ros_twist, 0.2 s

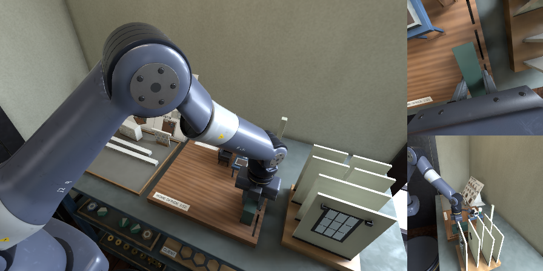R 450 -378 88, 0 0 -100, -4 -100 0, 34. Base. Camera 56 -373 660, 71 28 -65, 37 -93 1

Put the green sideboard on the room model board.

twist: {linear: {x: -0.003, y: 0.002, z: -0.013}, angular: {x: 0.00, y: 0.00, z: 0.00}}
gripper: {position: 0.028}
cmd_vel: {linear: {x: 0.000, y: 0.000}, angular: {z: 0.00}}
